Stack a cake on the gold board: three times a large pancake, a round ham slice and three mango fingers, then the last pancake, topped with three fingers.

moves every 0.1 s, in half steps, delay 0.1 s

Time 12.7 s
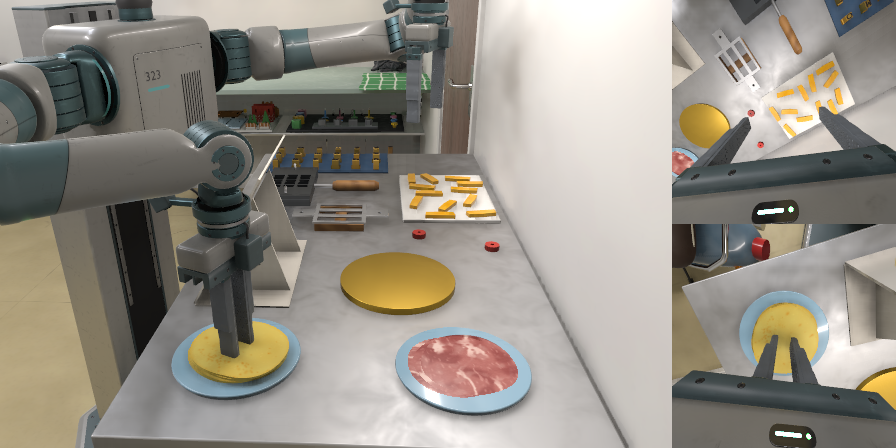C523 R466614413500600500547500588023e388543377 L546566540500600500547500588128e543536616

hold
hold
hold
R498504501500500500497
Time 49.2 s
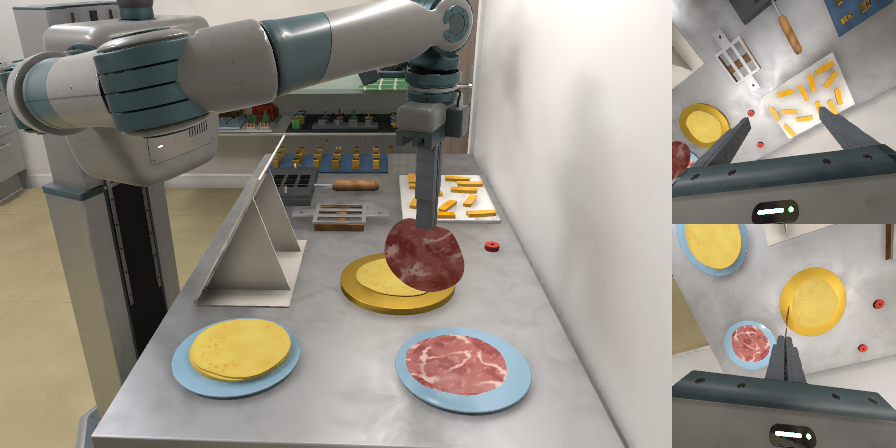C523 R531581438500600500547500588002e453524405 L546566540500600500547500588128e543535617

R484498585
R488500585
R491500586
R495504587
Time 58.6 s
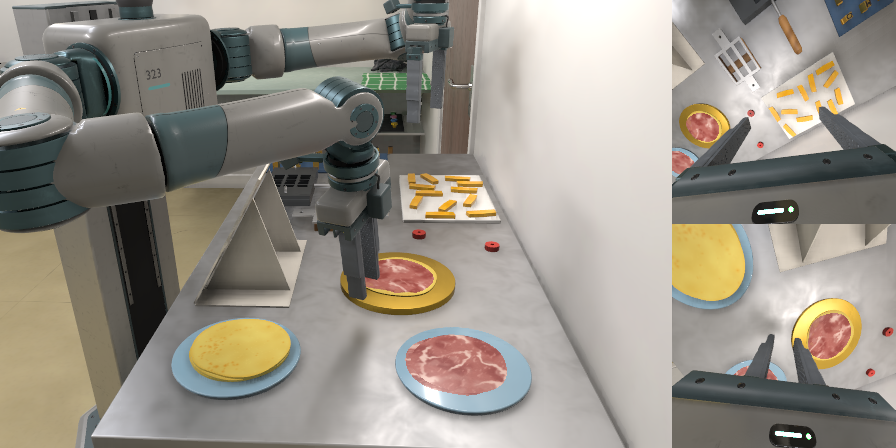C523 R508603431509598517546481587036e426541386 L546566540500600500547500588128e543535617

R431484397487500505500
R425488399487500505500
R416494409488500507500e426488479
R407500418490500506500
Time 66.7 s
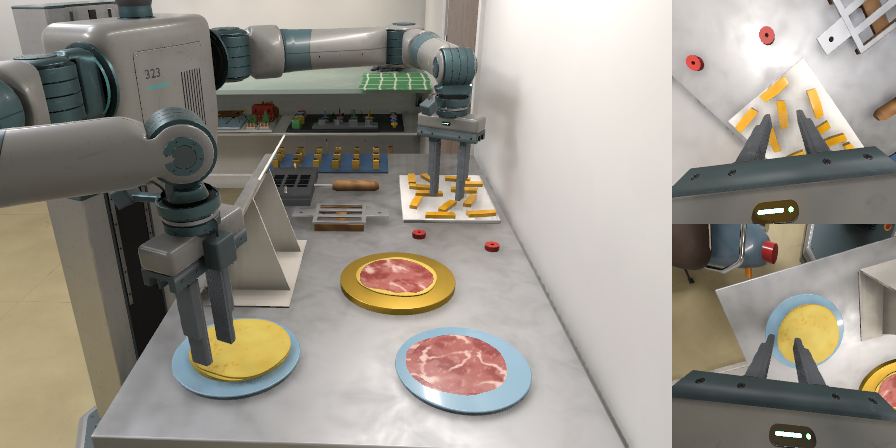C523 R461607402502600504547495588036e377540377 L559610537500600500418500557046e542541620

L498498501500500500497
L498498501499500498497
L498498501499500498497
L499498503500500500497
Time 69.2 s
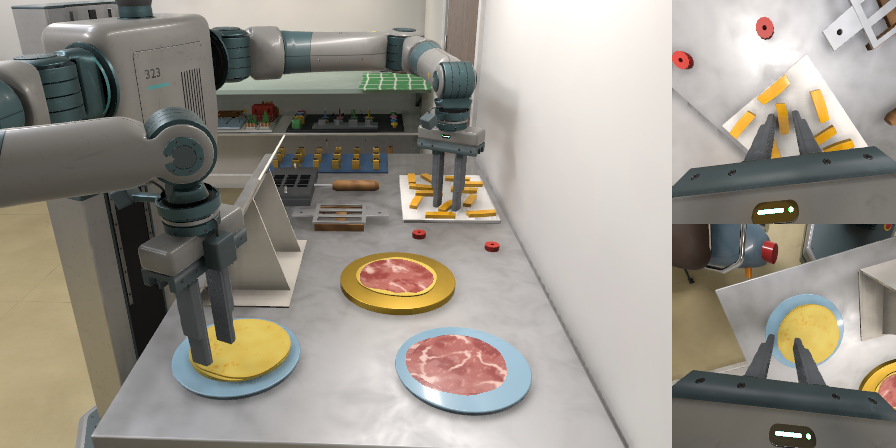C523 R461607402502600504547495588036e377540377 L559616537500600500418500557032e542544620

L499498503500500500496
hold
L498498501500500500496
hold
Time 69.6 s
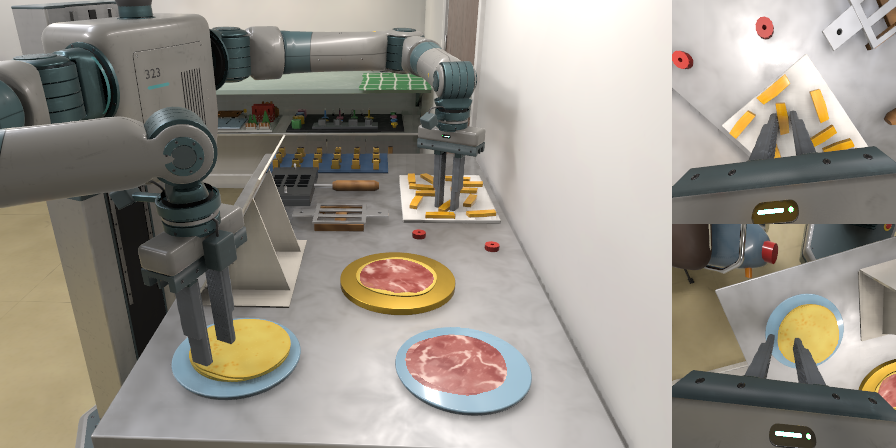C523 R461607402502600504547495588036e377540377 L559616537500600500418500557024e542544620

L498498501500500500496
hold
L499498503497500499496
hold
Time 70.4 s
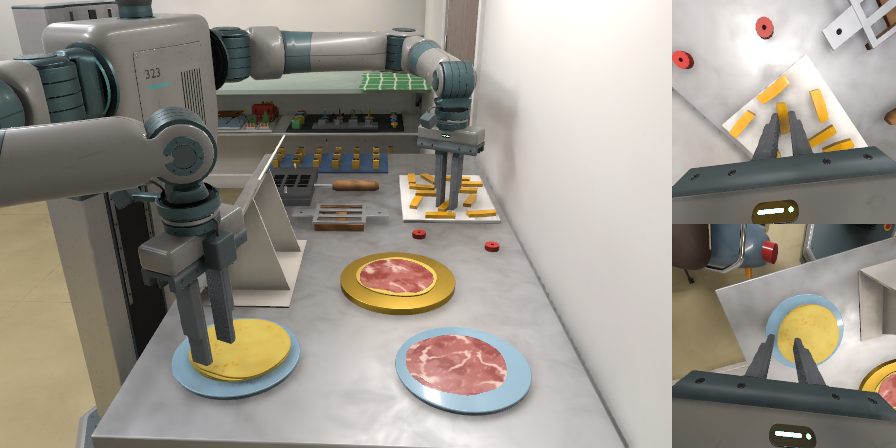C523 R461607402502600504547495588036e377540377 L559616537500600500418500557018e542544620

hold
L499482503
L498464501
L494438492
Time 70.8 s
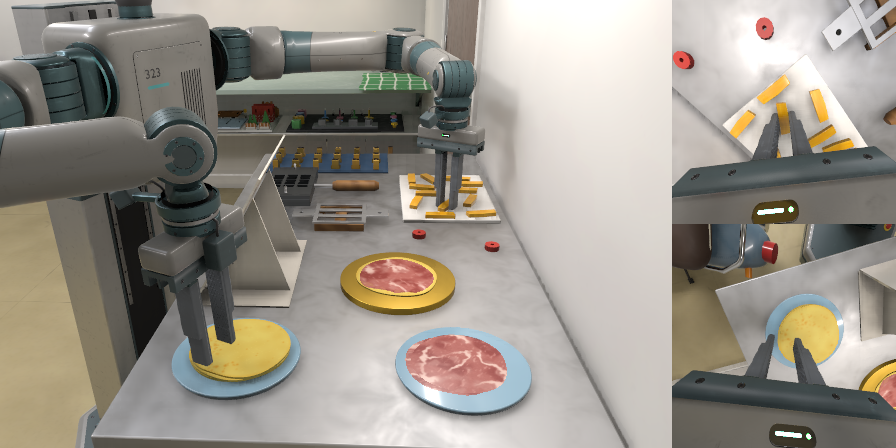C523 R461607402502600504547495588036e377540377 L559615537500600500418500557018e542544620

L489424479
L479428450500498500500e512460447
L471444421500496500500
L462466399
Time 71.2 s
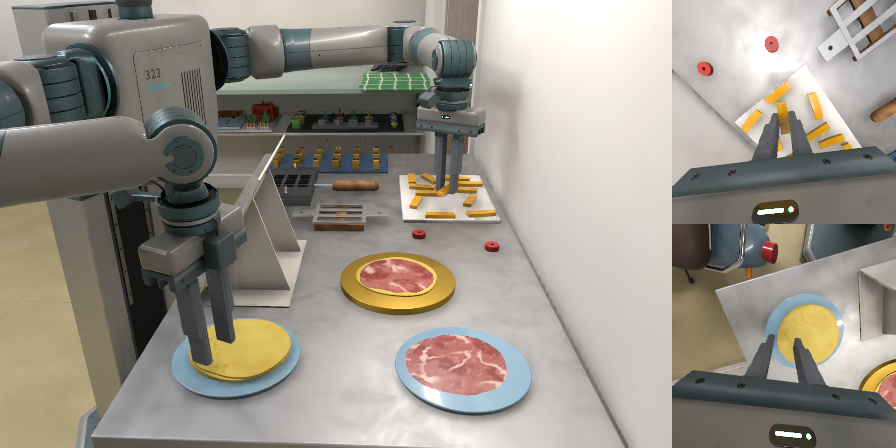C523 R461607402502600504547495588036e377540377 L557605532500600500418500557018e542539618

L459482387500494500500
L457492382500494500500
L455496378500494500500
L455496378500494500500
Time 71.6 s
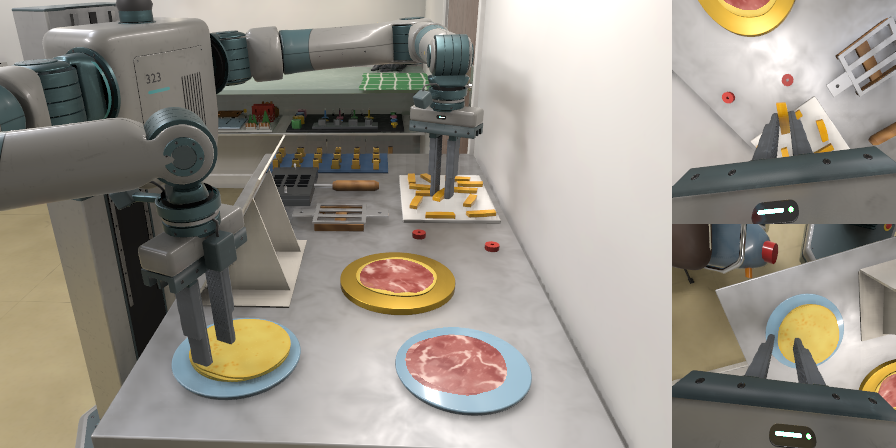C523 R461607402502600504547495588036e377542377 L551602515500600500416500554018e545536602

L455496378
L456496380497496499500
L457496382497494499500e488494379
L459496381497494499500
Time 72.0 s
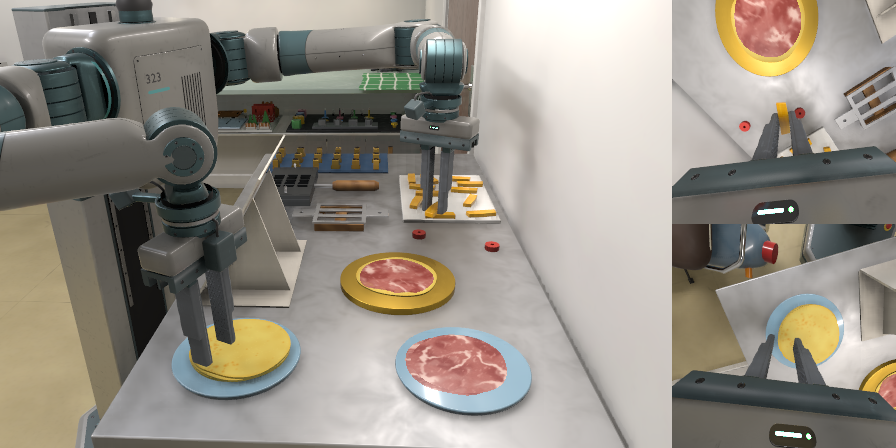C523 R461607402502600504547495588036e377542377 L545601495500600501414500552018e546536582

L459496381497494499500
L457498382497494499500
L457498383
L458504385499494498500
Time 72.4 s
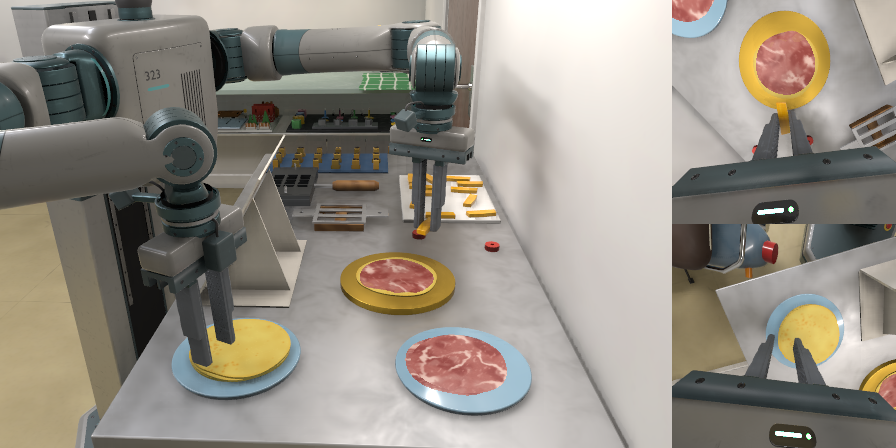C523 R461608402502600504547495588036e377541377 L537601474500600500413500549018e541535559

L460514395
L468532418
L479544444497498499500
L488546472
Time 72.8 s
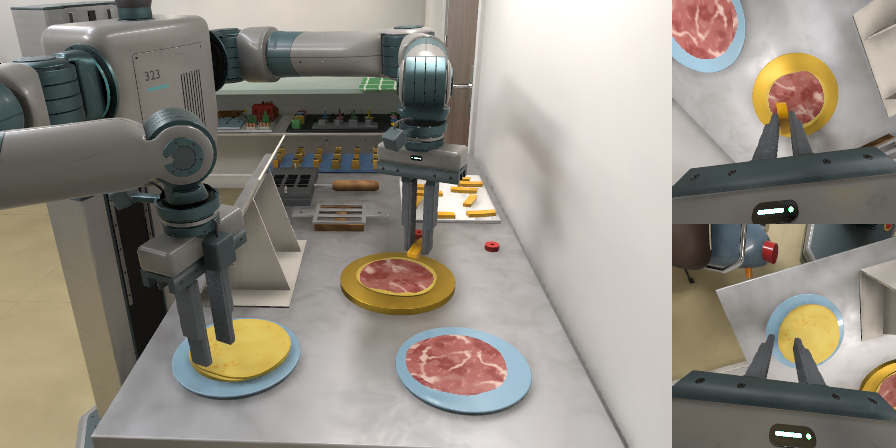C523 R461608402502600504547495588036e377541377 L532604460500600501412500547018e536536546

L494538490
L497522499
hold
L498502501
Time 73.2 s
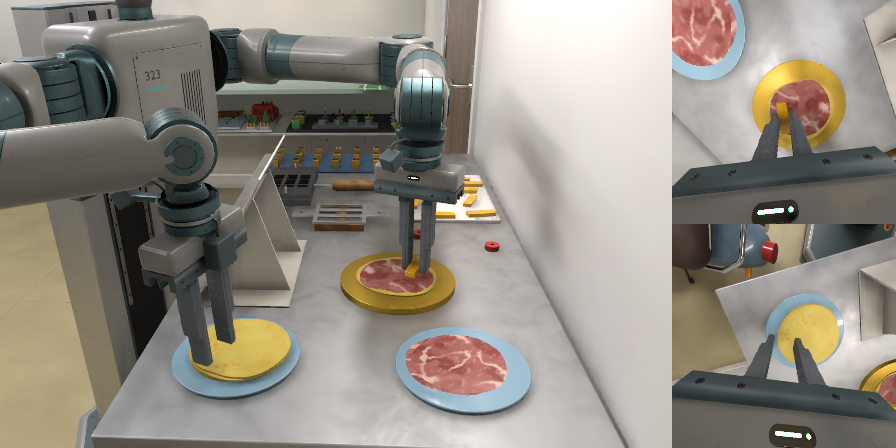C523 R461607402502600504547495588036e377541377 L532610457500600500411501546018e535540543

hold
hold
hold
L497504503
L497512503
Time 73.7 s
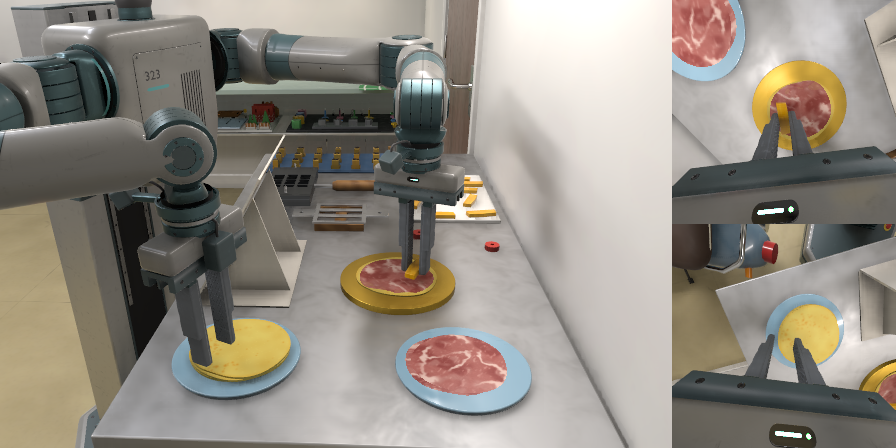C523 R461607402502600504547495588036e377541377 L531610457500600500411500546018e535540543

L497518503
L497520503
L497516503
L497510503
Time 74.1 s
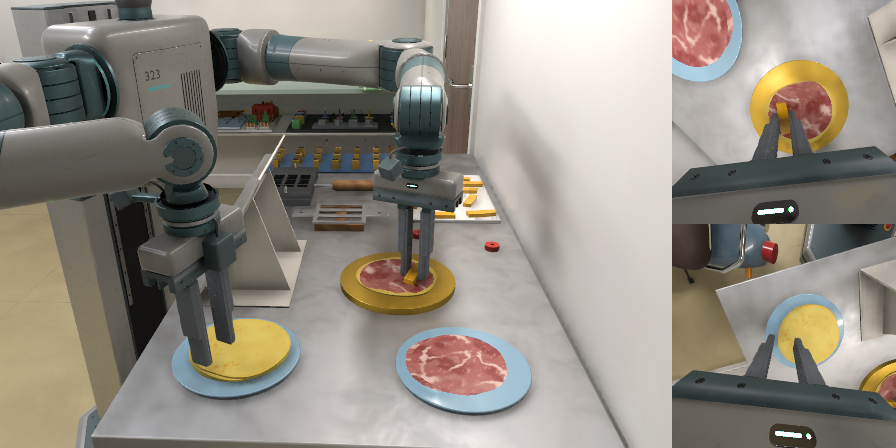C523 R461607402502600504547495588036e377541377 L531613457500600500411500546018e535542543

L499504503500500500500
hold
hold
hold
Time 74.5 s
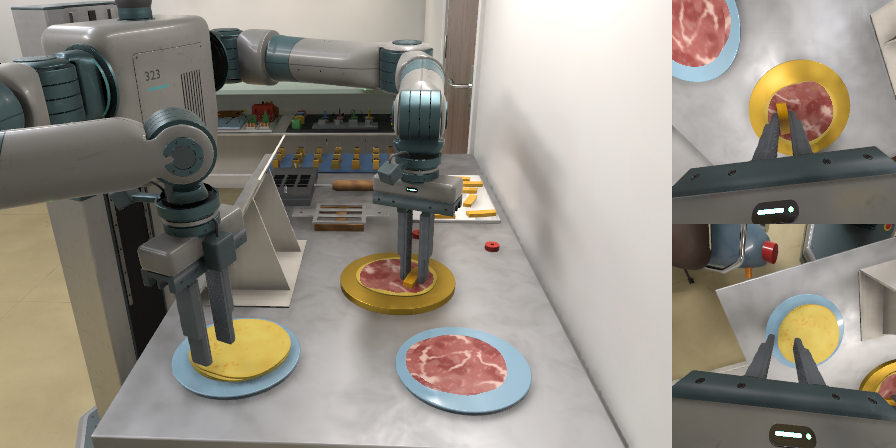C523 R461607402502600504547495588036e377541377 L531614457500600500411500546018e535543543

L499498503500500500514
L499498503500500500512
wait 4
L499494503
L499488503
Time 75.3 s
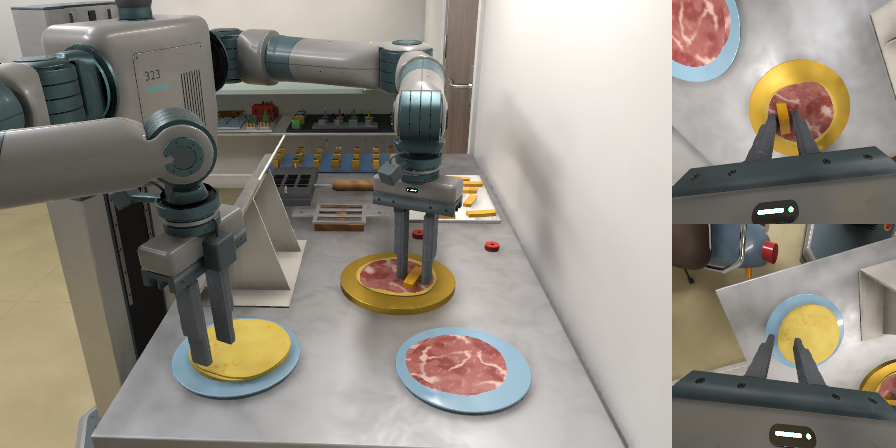C523 R461607402502600504547495588036e377541377 L531614457500600500411500546030e535543543

L499476503
L499464503
L499460503
L499464503
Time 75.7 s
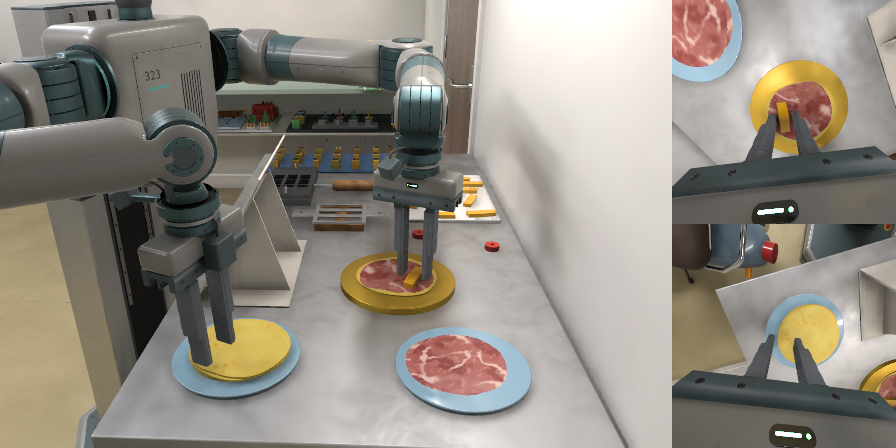C523 R461607402502600504547495588036e377541377 L531612457500600500411500546030e535541543

L499472503
hold
hold
hold
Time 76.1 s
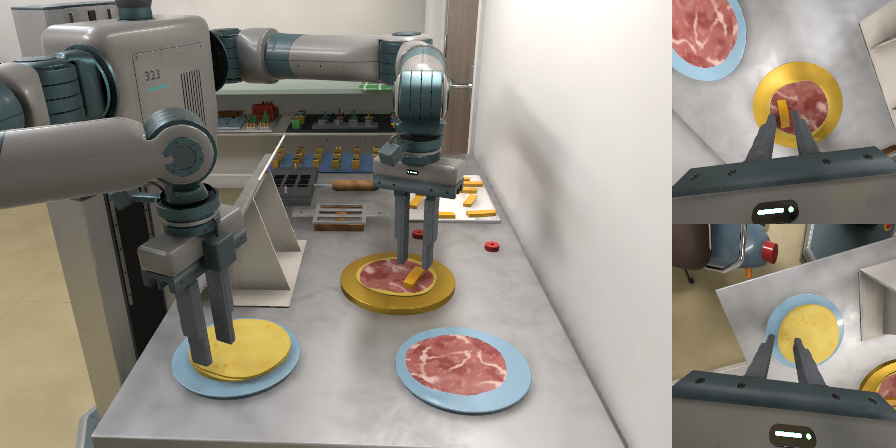C523 R461607402502600504547495588036e377541377 L531607457500600500411500546030e535539543

hold
L504498514500506500500
L508496529500512500500
L515496550500522500500
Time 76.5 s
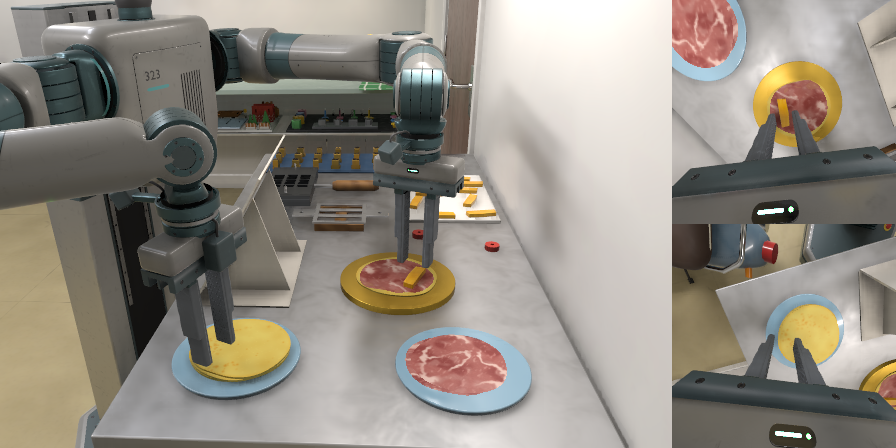C523 R461607402502600504547495588036e377541377 L531607458500600500412500548030e535539543

L520494568500530500500
L523492581500540500500
L527490591500544500500
L528490597500548500500
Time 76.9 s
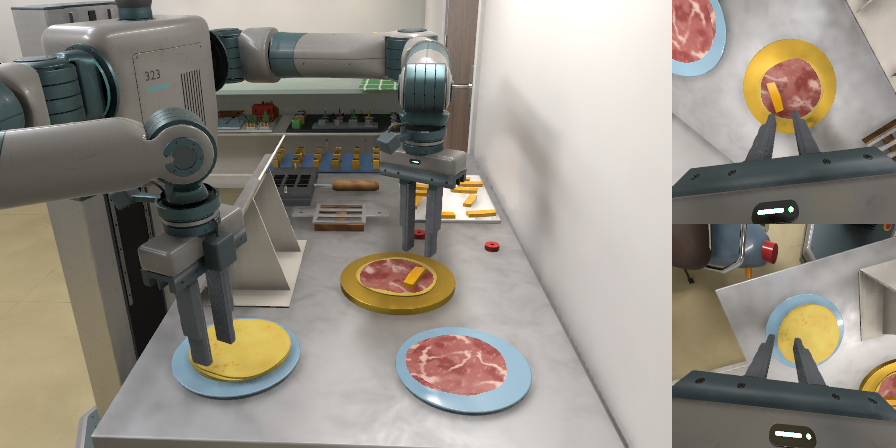C523 R461607402502600504547495588036e377541377 L535606468500600500421500562030e539538552

L529492601500548500500
L530492602501550502500
L530492602501550502500
L530492602503550501500
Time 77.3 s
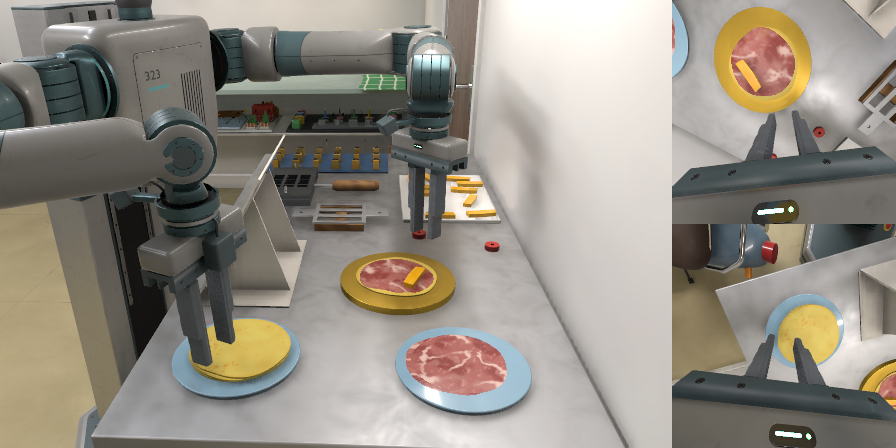C523 R461607402502600504547495588036e377541377 L540605485500600499443501582030e544538571

L529492601502548499500
L529492601502548499500
L532492602500548500500e505494595
L532492602501548502500
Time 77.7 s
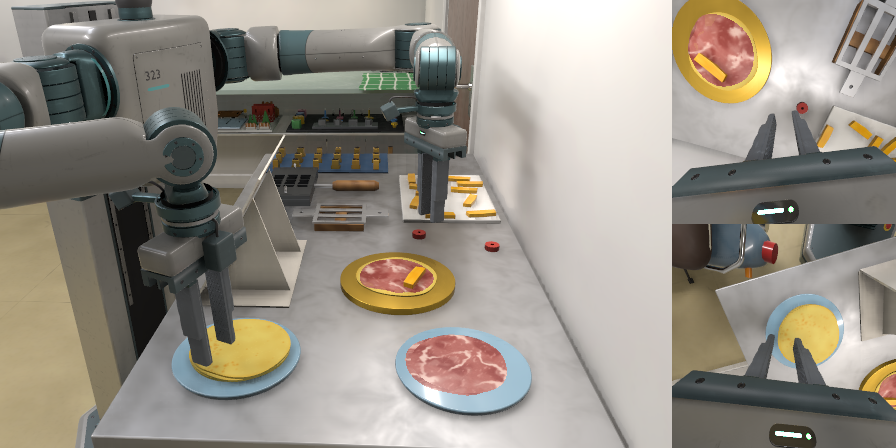C523 R461607402502600504547495588036e377541377 L545604500501600500467501594030e546538586

L532492602501548502500
L527494595501548502500
L523494586500546500500
L519500570500542500500
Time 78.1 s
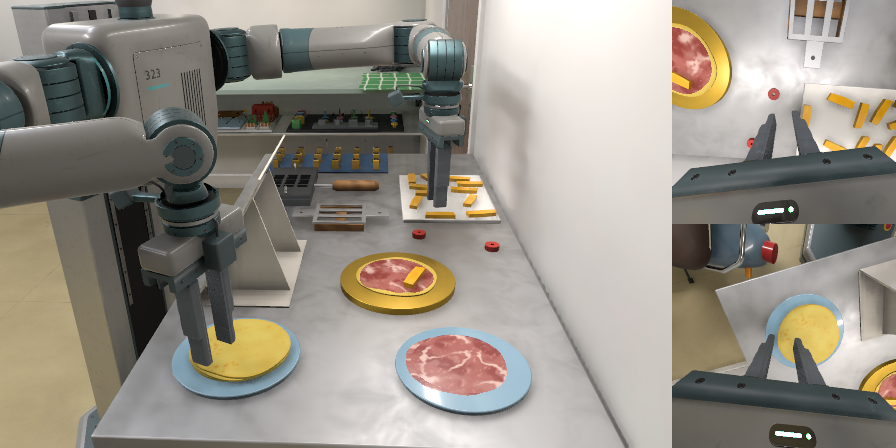C523 R461607402502600504547495588036e377540377 L549603514500600499489501599030e546537597

L515508557502534499500
L512526545502522499500
L511542537
L507550527
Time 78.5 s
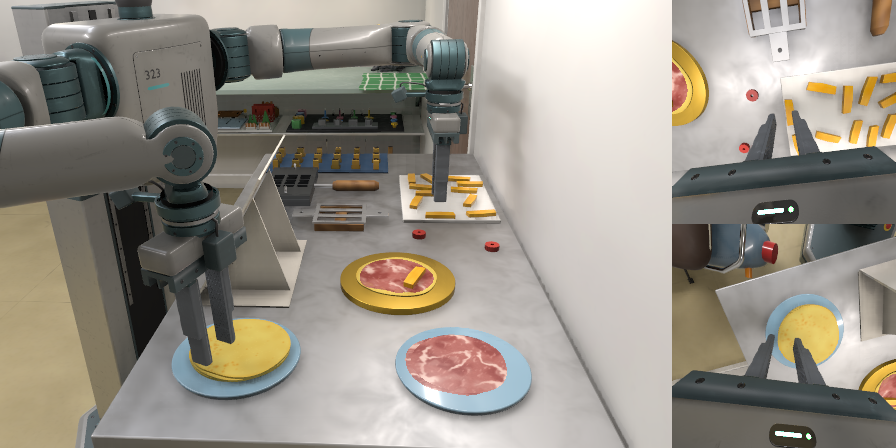C523 R461607402502600504547495588036e377540377 L552605522500600500507500600030e545538607

L505550517500502500500
L500544511
L500536504
L499526503
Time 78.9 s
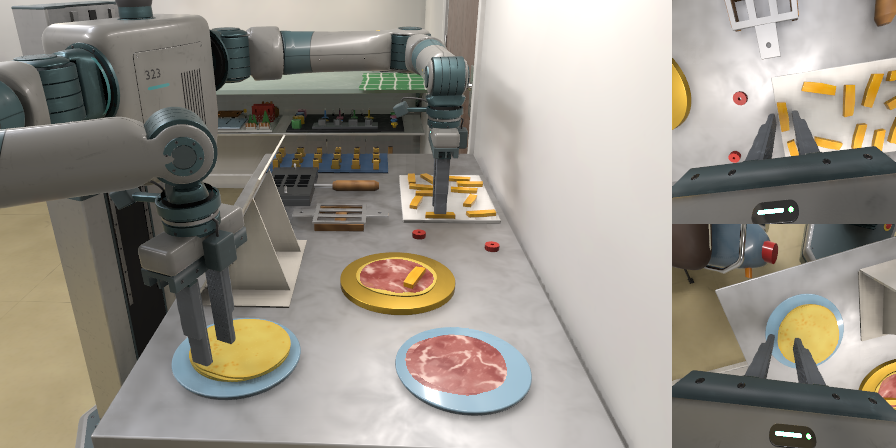C523 R461607402502600504547495588036e377540377 L553614525500600500508500600030e544543610

L499518503
hold
hold
hold
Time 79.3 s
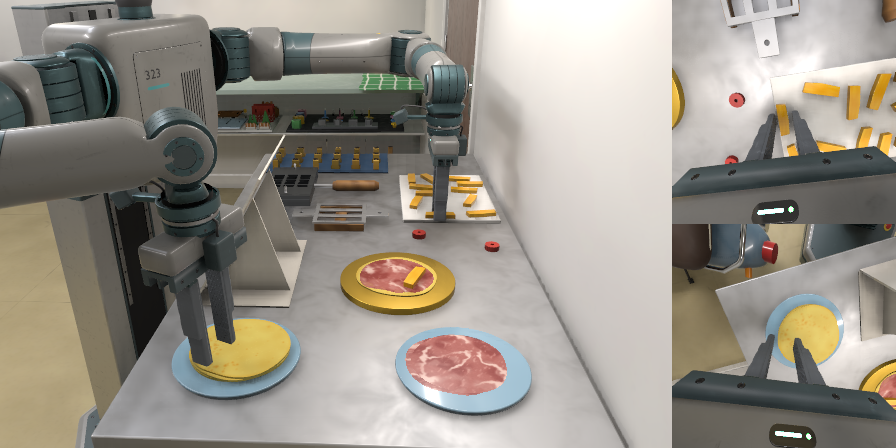C523 R461607402502600504547495588036e377540377 L553616525500600500508500600030e544544610

hold
L498498501500500500496
hold
hold
L499498503500500500496
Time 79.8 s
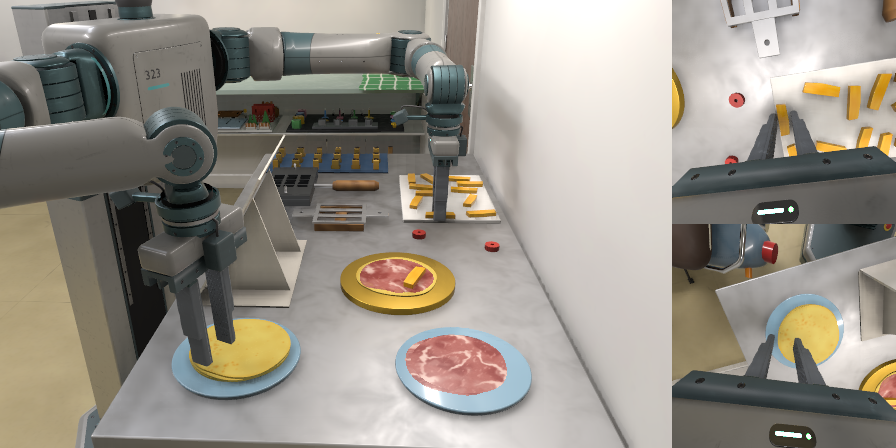C523 R461607402502600504547495588036e377540377 L553616525500600500508500600026e544545610

hold
L499498503500500500496
hold
L499498503500500500496
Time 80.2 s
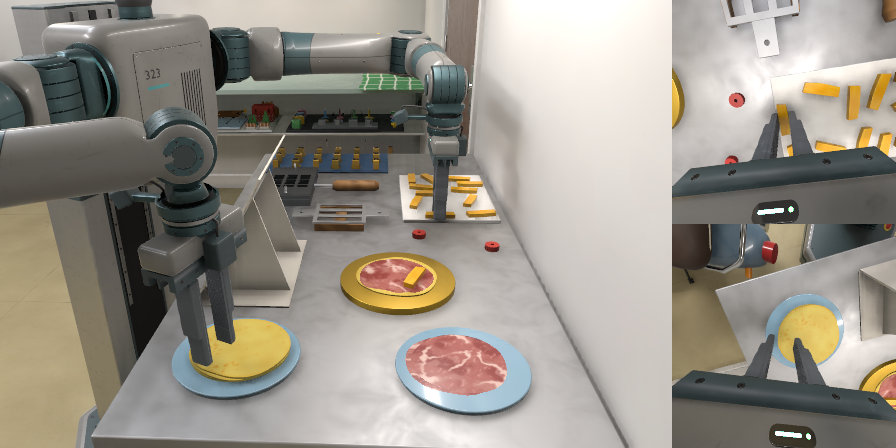C523 R461607402502600504547495588036e377540377 L553616525500600500508500600018e544545610

hold
L498498501500500500496
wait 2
L499484503
L498466501
L495440493
L489424483e503458481
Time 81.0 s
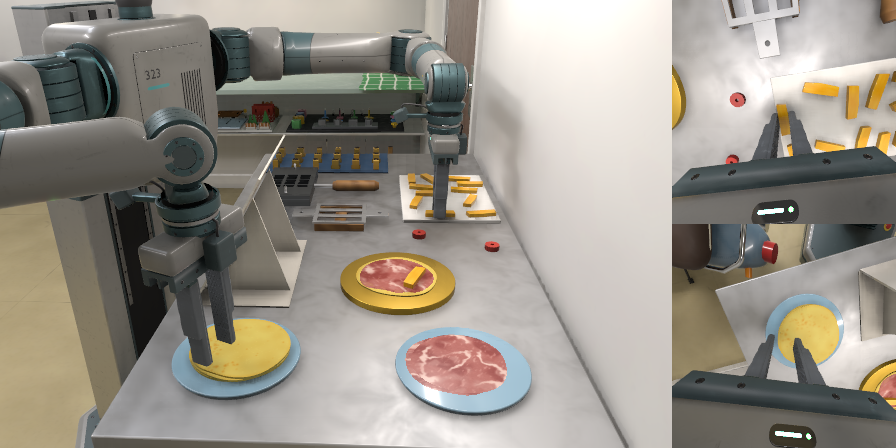C523 R461607402502600504547495588036e377540377 L553614525500600500508500600018e544544610

L475430456500498500500
L462444429500494500500
L449468404500494500500
L442484392500492500500
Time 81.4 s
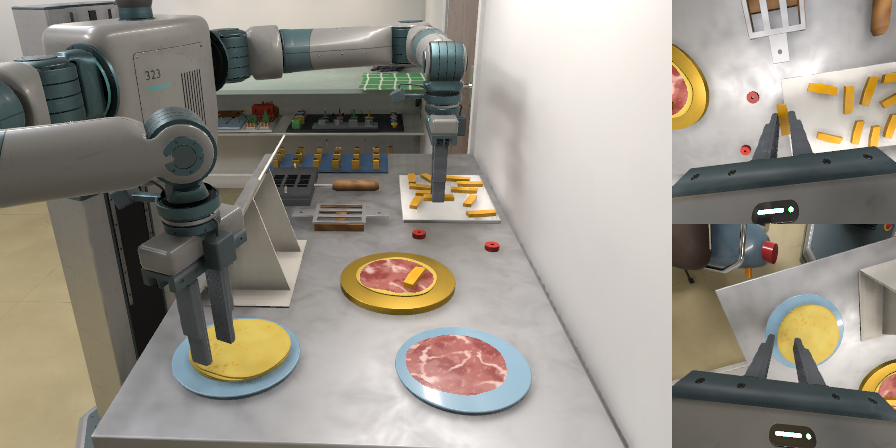C523 R461607402502600504547495588036e377541377 L550604519500600500507500600018e545538604

L438492389
L437496387498492501500
L438496389
L440496388497492499500e488494384
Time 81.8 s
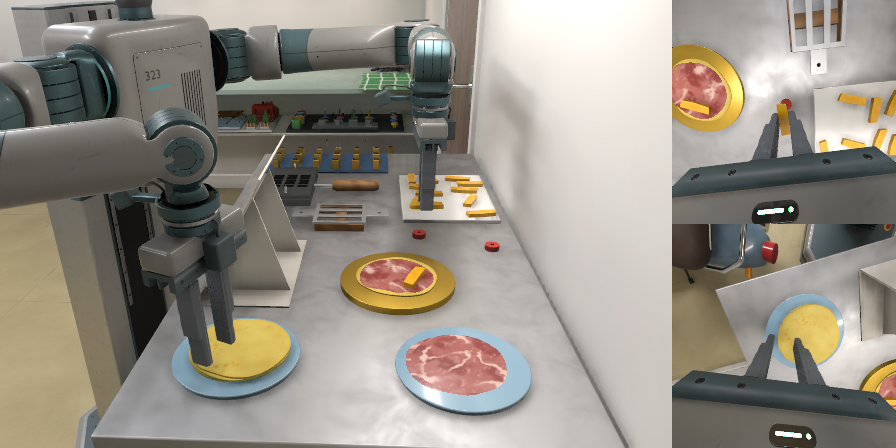C523 R461607402502600504547495588036e377541377 L541602502500600501503499600018e546537587

L442496394
L445498400499494498500
L450500408498494501500
L454502417498494501500
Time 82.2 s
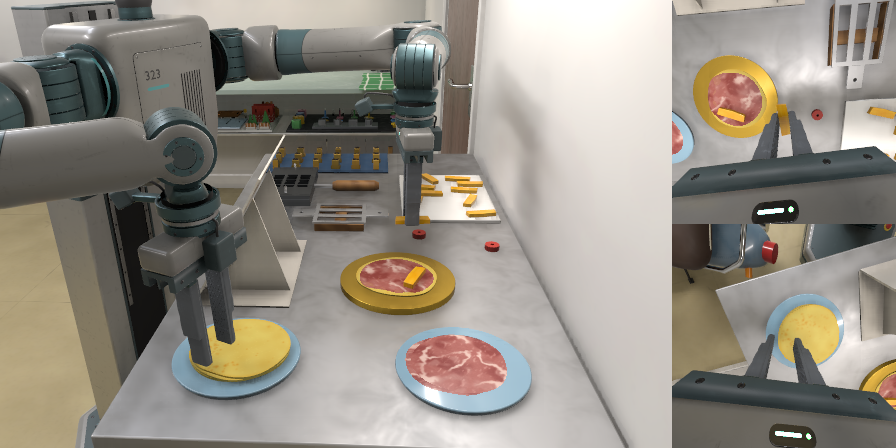C523 R461607402502600504547495588036e377541377 L531602483500600501499499600018e543536565

L462512429498494501500
L467524442
L477536460
L483542475
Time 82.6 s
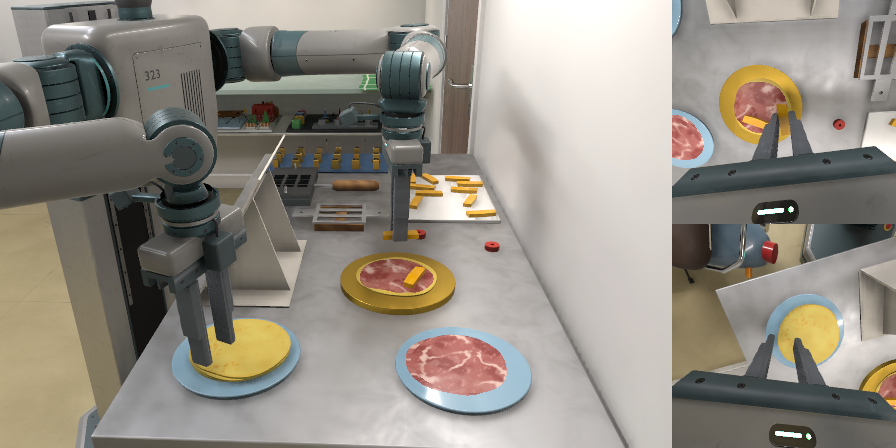C523 R461607402502600504547495588036e377541377 L526604472500600500497500600018e540537556

L491542489
L496538495
L498532501
L498526501
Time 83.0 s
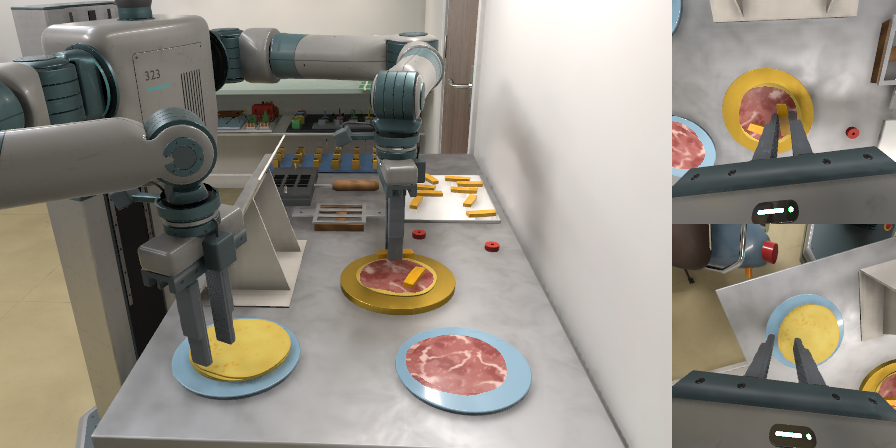C523 R461607402502600504547495588036e377541377 L524610469500600500496500600018e539541553

L499518503
L499512503
hold
hold
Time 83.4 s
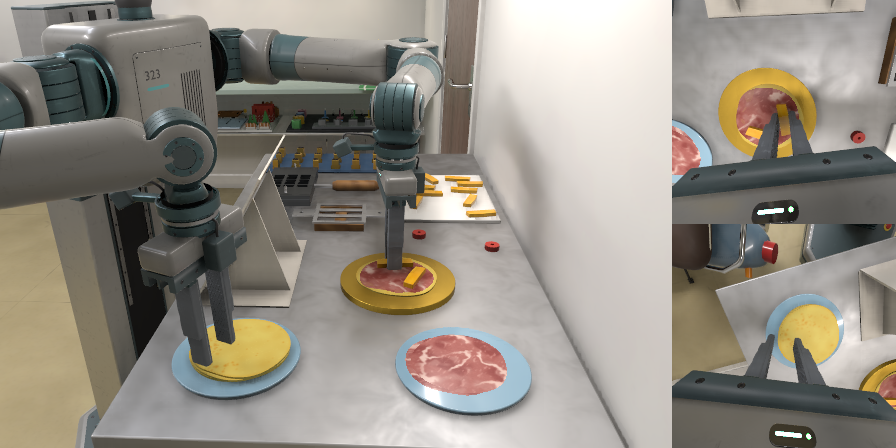C523 R461607402502600504547495588036e377541377 L524614469500600500496500600018e539543553

hold
hold
L499500503500500500514
L499498503500500500511
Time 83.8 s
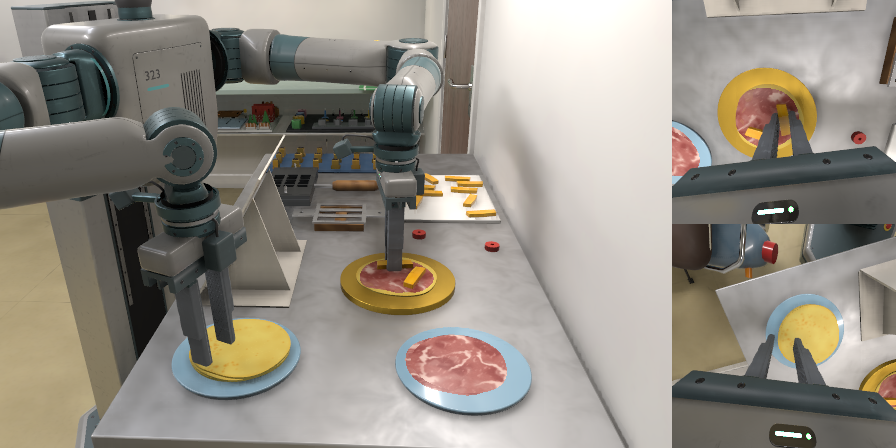C523 R461607402502600504547495588036e377541377 L524614469500600500496500600019e539543553

hold
L499498503
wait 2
L499494503
L499488503
L499476503
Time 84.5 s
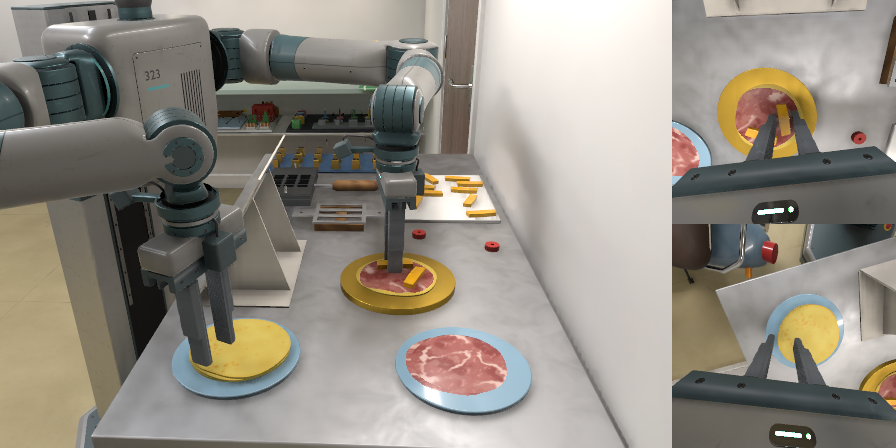C523 R461607402502600504547495588036e377541377 L524614469500600500496500600029e539543553

L501464502
L501460502
L501462502
L499472503
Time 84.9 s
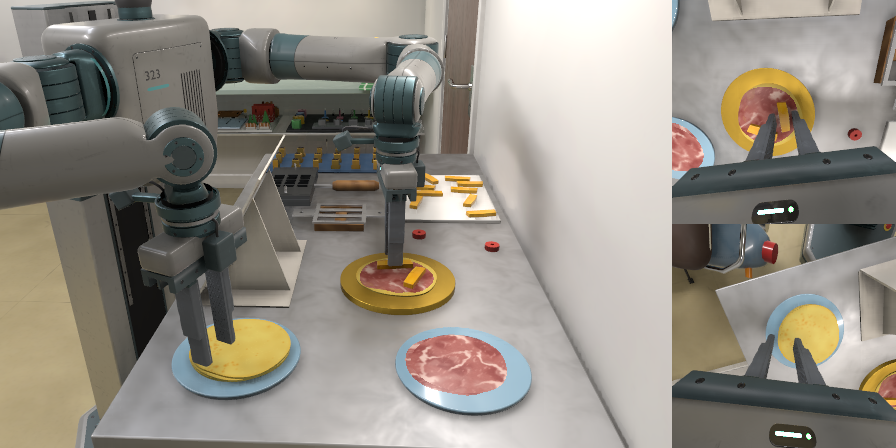C523 R461607402502600504547495588036e377541377 L524610469500600500496500600029e539541553

hold
hold
hold
hold
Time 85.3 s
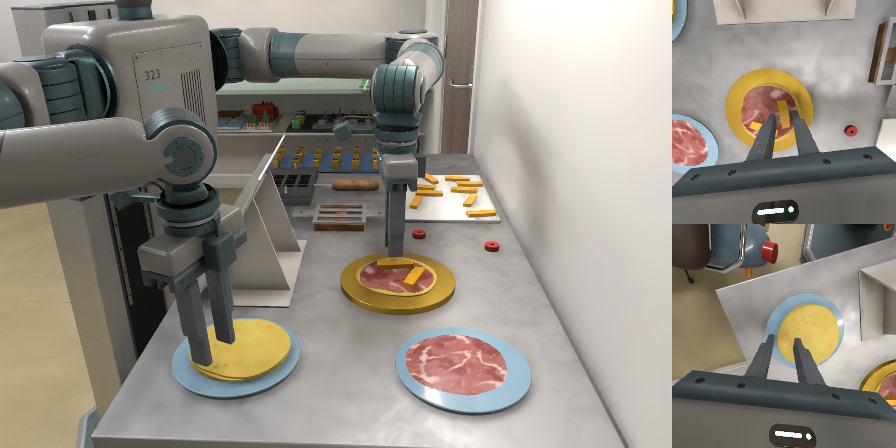C523 R461607402502600504547495588036e377541377 L524607469500600500496500600029e539539553

L502496521
L508496540499502498500
L515494567499506498500
L523494590500510500500
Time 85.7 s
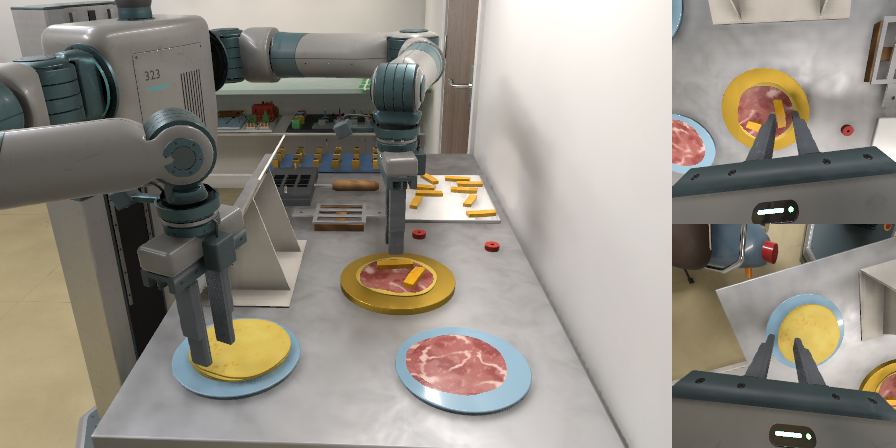C523 R461608402502600504547495588036e377541377 L524607472500600500497500600029e540539555

L528494612500512500500
L529492627501514502500
L531492635500514500500
L532492638501514502500e515494633
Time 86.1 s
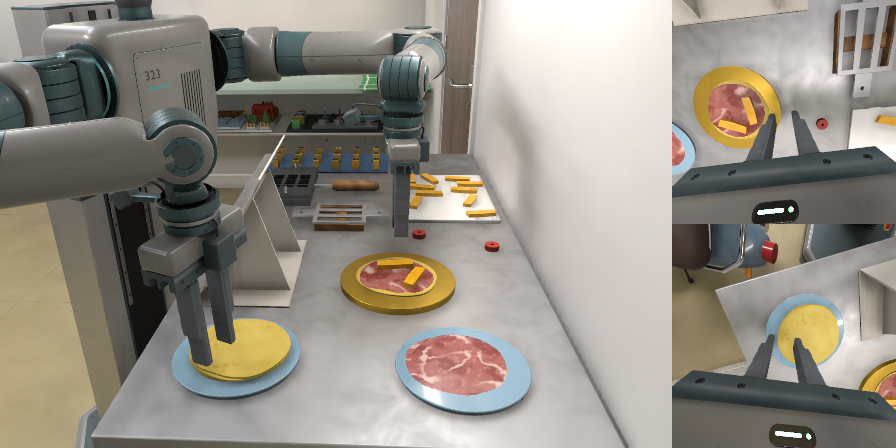C523 R461607402502600504547495588036e377541377 L529606488500600499503501600029e544539570

L533492640502514499500
L533492640503514501500
L533492640503514501500
L534494642501514502500
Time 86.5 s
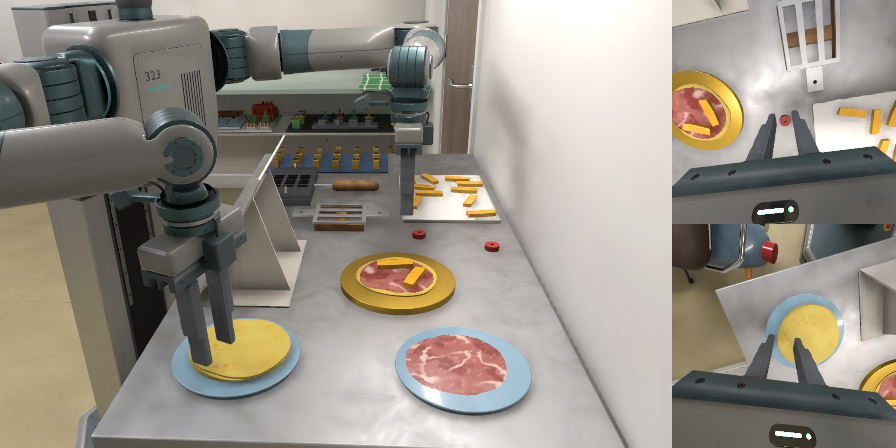C523 R461607402502600504547495588036e377541377 L534605510501600500511500599029e546538592

L533492640500516500500
L533492640500516500500
L534492638502516499500e466496631
L534492638503514501500
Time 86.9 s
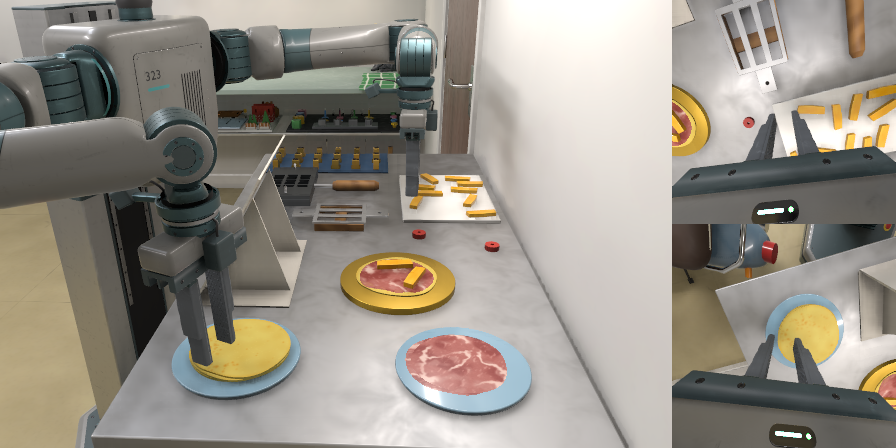C523 R461607402502600504547495588036e377541377 L540604532500600499520501598029e543538614

L531492635503514501500
L528494629501514502500
L526498619500514500500
L523506607500512500500
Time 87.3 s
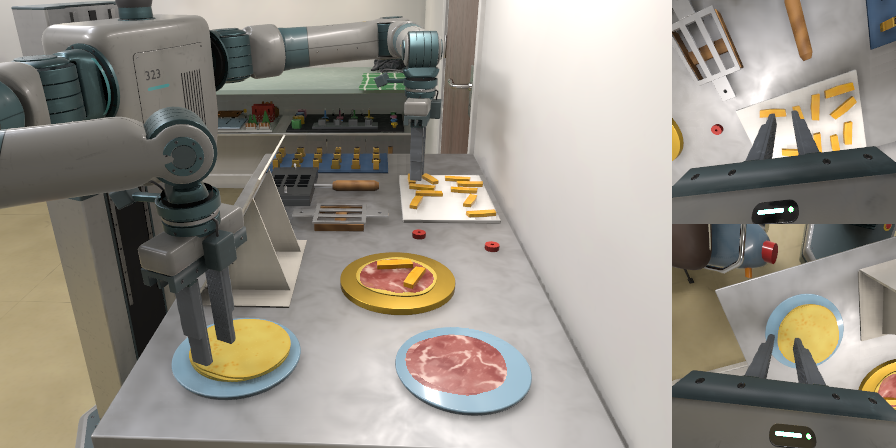C523 R461607402502600504547495588036e377541377 L545603552500600499527501596029e536538635

L519524585502510499500
L514540564
L507550538
L504550520e493514514
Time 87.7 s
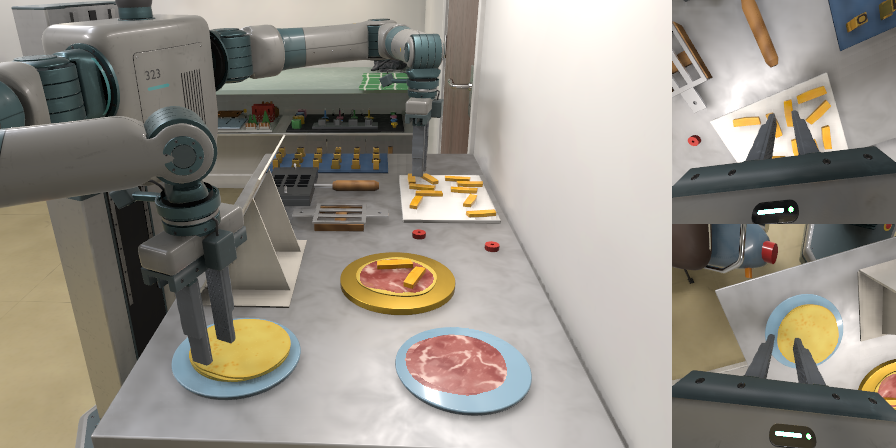C523 R461607402502600504547495588036e377541377 L548607565500600500532500595029e529540648

L501544508
L500536504
L501526502
L498520501
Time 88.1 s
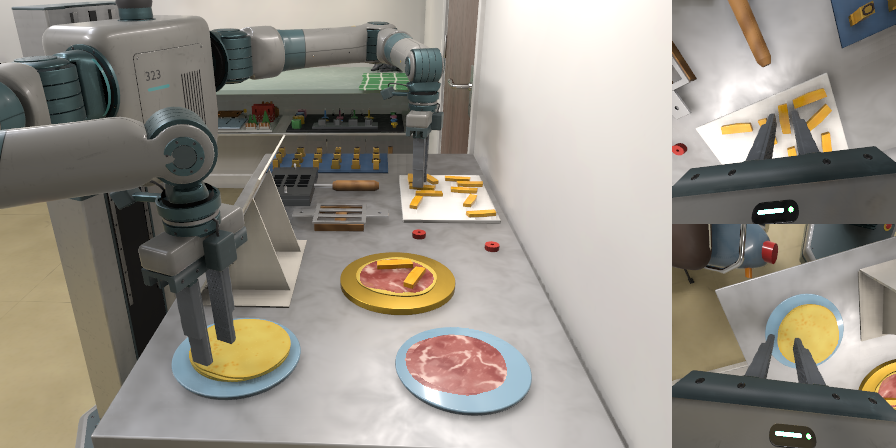C523 R461607402502600504547495588036e377541377 L549614567500600500532500595029e528542649

L498512501
hold
hold
hold
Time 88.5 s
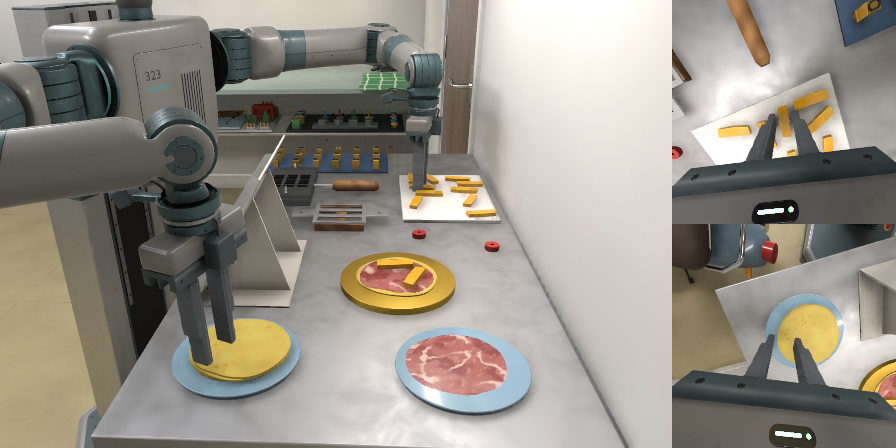C523 R461607402502600504547495588036e377541377 L549616567500600500532500595029e528543649

L498498501500500500496
hold
L498498501500500500496
hold
L498498501500500500496
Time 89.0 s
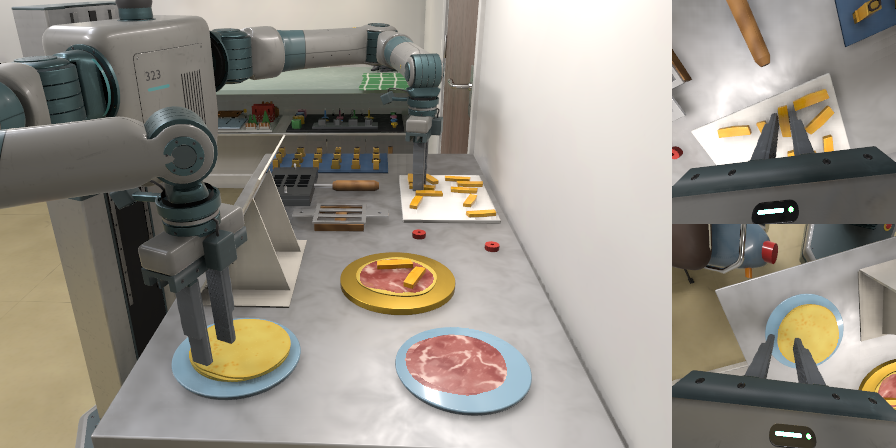C523 R461607402502600504547495588036e377541377 L548616567500600500532500595021e528543649

hold
L498498501500500500496
hold
L498498501499500498496
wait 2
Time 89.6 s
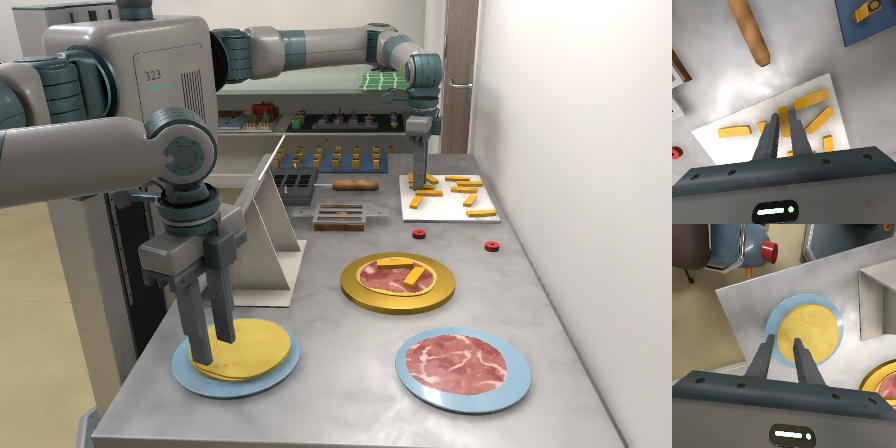C523 R461607402502600504547495588036e377541377 L548616567500600500532500595018e528543649

hold
L499482503
L498462501
L496434491
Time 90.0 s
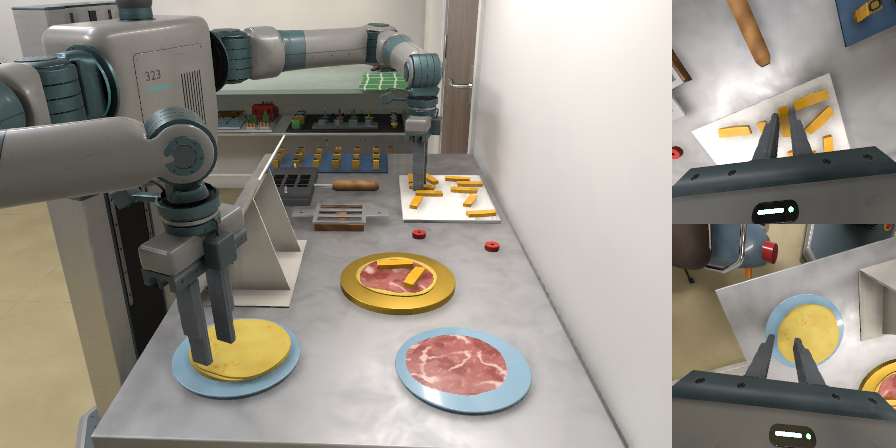C523 R461607402502600504547495588036e377541377 L548615567501600500532500595018e528543650

L492418475
L483426444501508502500
L472448414501516502500e546474418
L465472387501522502500
